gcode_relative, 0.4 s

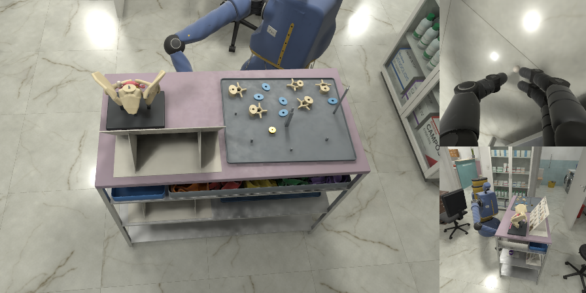R 702 -195 91, -7 -28 -96, 23 93 -29, 21, tips 0 -22 176, 15 21 178, -15 21 177. Base. Camera 1729 606 2159, -44 -25 -86, -59 81 6

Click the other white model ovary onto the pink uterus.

G91 G1 X-2.9 Y-1.7 Z-1.9 A3.6 B0.6 C17.3 S25.3
M100 (base) -0.3 -0.1 0.0
